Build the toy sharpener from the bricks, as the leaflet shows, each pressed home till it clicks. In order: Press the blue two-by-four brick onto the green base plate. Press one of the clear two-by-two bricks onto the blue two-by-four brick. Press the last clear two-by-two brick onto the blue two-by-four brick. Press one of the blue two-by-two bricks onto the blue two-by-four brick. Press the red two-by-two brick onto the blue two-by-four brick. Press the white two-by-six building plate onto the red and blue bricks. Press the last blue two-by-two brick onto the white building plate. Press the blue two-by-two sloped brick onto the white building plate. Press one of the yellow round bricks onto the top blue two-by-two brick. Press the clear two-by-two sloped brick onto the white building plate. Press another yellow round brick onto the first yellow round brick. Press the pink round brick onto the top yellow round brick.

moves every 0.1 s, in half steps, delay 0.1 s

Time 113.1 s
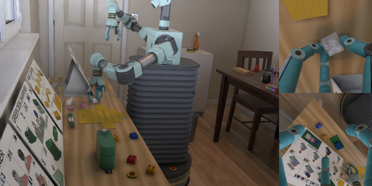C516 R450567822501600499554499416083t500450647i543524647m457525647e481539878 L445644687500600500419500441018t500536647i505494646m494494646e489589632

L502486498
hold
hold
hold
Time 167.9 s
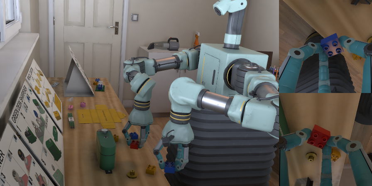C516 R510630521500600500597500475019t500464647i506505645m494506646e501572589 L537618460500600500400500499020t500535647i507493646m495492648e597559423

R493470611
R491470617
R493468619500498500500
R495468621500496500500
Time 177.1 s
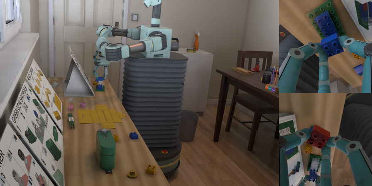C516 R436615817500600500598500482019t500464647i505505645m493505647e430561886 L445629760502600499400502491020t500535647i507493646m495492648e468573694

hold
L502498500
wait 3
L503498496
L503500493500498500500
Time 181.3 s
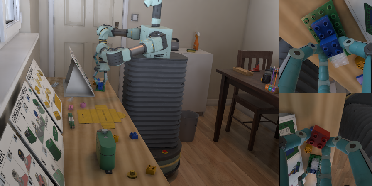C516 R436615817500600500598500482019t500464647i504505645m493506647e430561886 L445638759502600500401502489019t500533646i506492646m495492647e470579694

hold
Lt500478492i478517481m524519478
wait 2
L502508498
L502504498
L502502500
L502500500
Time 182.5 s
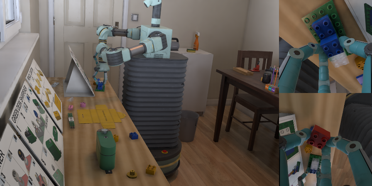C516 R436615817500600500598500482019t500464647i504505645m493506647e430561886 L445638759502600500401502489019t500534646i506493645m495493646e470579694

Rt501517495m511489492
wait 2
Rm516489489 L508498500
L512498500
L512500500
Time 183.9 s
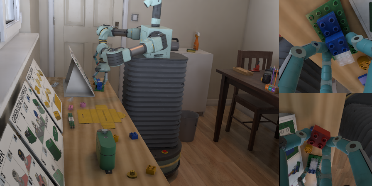C516 R436615817500600500598500482019t500464647i505505645m493506647e430561887 L446639759502600500401502489024t500550645i506501643m495501645e471579693

Lt500496501
Lt500491502
Lt500492501
hold
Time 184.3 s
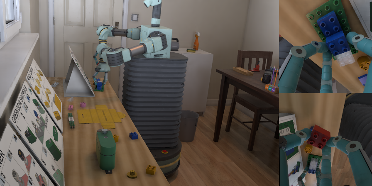C516 R436615817500600500598500482019t500464647i505505645m493506647e430561886 L446639759502600500401502489023t500548647i506501643m495501645e471580694

Lt500495500
Lt500493500
Lt500491500
Lt500491499
Lt500491498
Rm515488489
L502496500t500493497
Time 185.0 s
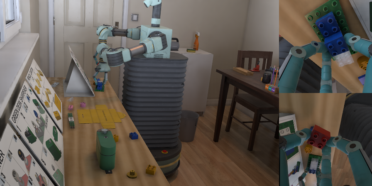C516 R436615817500600500598500482019t500464647i505505645m493506647e430561887 L446639759502600500401502489020t500544647i506500643m495500645e470580694

L502492500
L502486500t500494498
L504482503t500495499
L506482501t500495500
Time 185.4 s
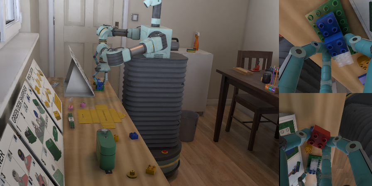C516 R436615817500600500598500482019t500464647i505505645m493506647e430561887 L446638759502600500401502489020t500544645i506500643m495500645e470579694

L506484501t500495501
L506478499t500495501
L504468499t500495501
L505452493
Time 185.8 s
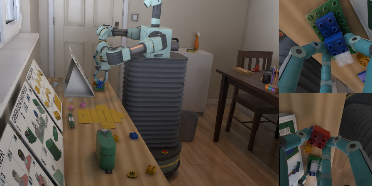C516 R436615817500600500598500482019t500464647i505505645m493506647e430561887 L447636759502600500401502489020t500544647i506500643m495500645e470578693

L512442482
L520442461t500496498
Rm514487489 L533452435t500496497
L537462416t500496496
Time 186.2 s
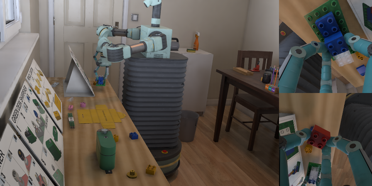C516 R435615817500600500598500482019t500464647i505505645m493506647e430561887 L448627756502600500401502489020t500544647i506500643m495500645e471572691

L541468404500502500500t500496497
L542470402500502502500
L543472405t500495500
L543474405t500494502
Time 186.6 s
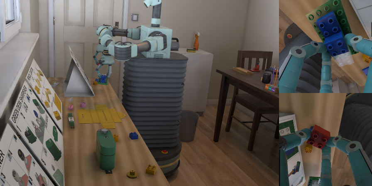C516 R436615817500600500598500482018t500464647i505505645m493506646e430561887 L454622741502600501401502490021t500545644i506500643m495500645e484567678

L543472405t500494504
L544472403t500494504
L546472401498502500500
L546472399498502502500t500495499
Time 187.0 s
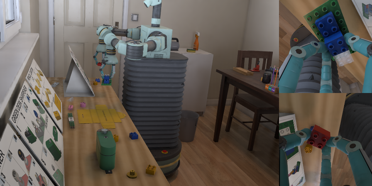C516 R436615817500600500598500482018t500464647i505505645m493506646e430561887 L462618725501600501401501490020t500544649i506500643m495500645e502563668

L546472399t500498496
L544472401t500505496
L543474406t500506496
L538478418t500504496
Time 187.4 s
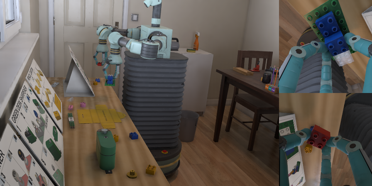C516 R436615817500600500598500482018t500464647i505505645m493506646e430561887 L469613708500600500400500491022t500546647i506501643m495500645e522559662

L531482435t500499499
L521486455500502502500t500496502
L513492476
hold
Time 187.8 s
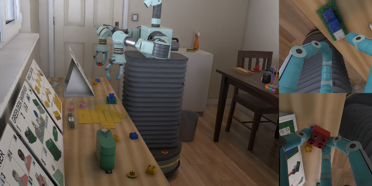C516 R436615817500600500598500482018t500464647i505505645m493506646e430561887 L475610696500600500400500491023t500548645i506501643m495501645e535558660

Lt500499501
L502496502
hold
Li503494504m496494502
hold
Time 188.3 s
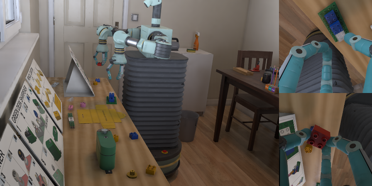C516 R436615817500600500598500482018t500464647i505505645m493506646e430561887 L475610694500600500400500492022t500545647i506501643m495501645e537558660

hold
hold
Rm513487490
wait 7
L501496504
hold
hold
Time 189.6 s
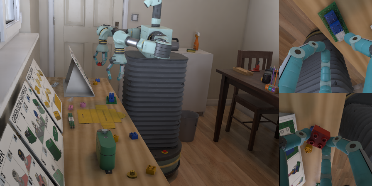C516 R436615817500600500598500482018t500464647i505505645m493506647e430561887 L475610694500600500400500492027t500546647i509496647m491496647e537558660

hold
L499502504
L497510506500498500500
L494522509
L491534513500496500500
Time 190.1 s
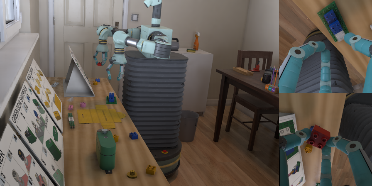C516 R436615817500600500598500482018t500464647i505505645m493506647e430561887 L475611695500600500400500491027t500546647i509496647m491495647e536558660

L487546516500496500500
L484556517500496500500
L487560516500496500500
L491560513
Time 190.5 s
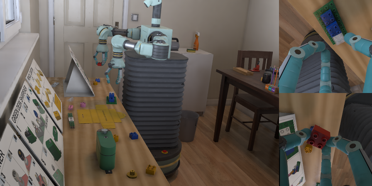C516 R436615817500600500598500482018t500464647i505505645m493506647e430561887 L473618697500600500401500489027t500546647i509496647m491495647e533560660

L497556507
L499550504
L500538502
L500528502
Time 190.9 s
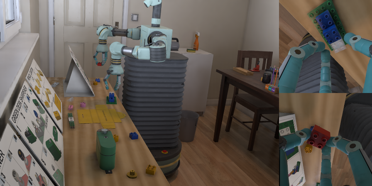C516 R436615817500600500598500482018t500464647i505505645m493506647e430561887 L471628698500600500401500488027t500546647i509496647m491495647e531563661

L502516502
Rm512486490
hold
hold
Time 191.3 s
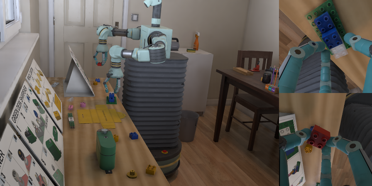C516 R436615817500600500598500482018t500464647i504505645m493506647e430561887 L471632698500600500401500488027t500546647i509496647m491495647e530564661

L502496502
hold
L502498502
L504502503
L504506503
L502512502498498500500
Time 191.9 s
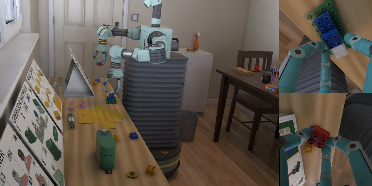C516 R436615817500600500598500482018t500464647i504505645m493506647e430561887 L471633698500600500401500488027t500546647i509496647m491495647e530564661

L500516502
L500518502
L500518502500500500500
L502514502i500499500
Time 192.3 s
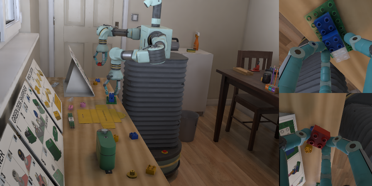C516 R436615817500600500598500482018t500464647i504505645m493506647e430561887 L471636698500600499401500487027t500546647i508496647m491495647e530565661

L502508502
hold
hold
hold
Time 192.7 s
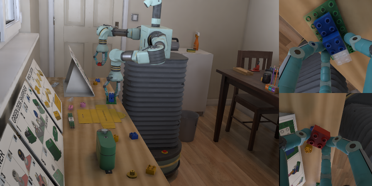C516 R436615817500600500598500482018t500464647i504505645m493506647e430561887 L471638698500600500401500487027t500546647i508495647m491495647e529566661

Lt500489500
Lt500488500
hold
Lt500489499i500501500
Lt500486497i500503499m501502500
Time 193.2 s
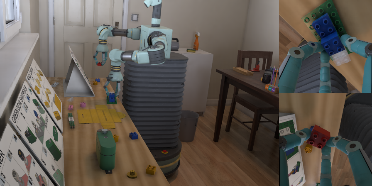C516 R436615817500600500598500482018t500464647i504505645m493506647e430561887 L471638698500600500401500487024t500538647i508493647m491494647e529566661

Lt500484495i501505498m501504499
Lt500484494i501508497m501507498
Li500511497m501511498
Lt500485494i498513497m501513497
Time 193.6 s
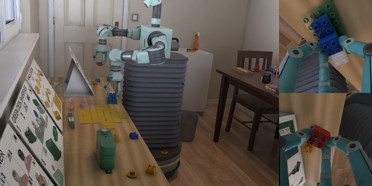C516 R436615817500600500598500482018t500464647i504505645m493506647e430561887 L471638698500600500401500487023t500534647i509492647m492491647e529566661

hold
hold
hold
Lt500499500i498502499m502503499
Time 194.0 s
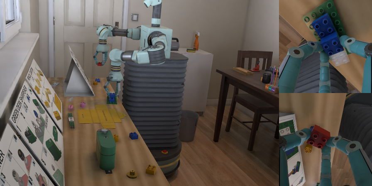C516 R436615817500600500598500482018t500464647i504505645m493506647e430561886 L471638698500600500401500487022t500536646i509494647m492494647e529566661

Lt500493498i491506494m509507494
Lt500485496i484510489m516511489
Lt500480494i481513487m519513486
L502496502i483512488m517513487
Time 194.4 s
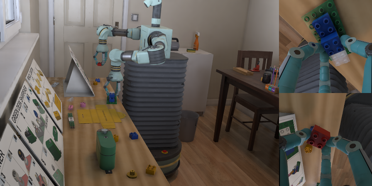C516 R436615817500600500598500482018t500464647i504505645m493506647e430561886 L471638698500600500401500487019t500537647i506495645m494494646e529566661

L502492502i484512489
L502488502i485512489
L502486502m516513488
hold
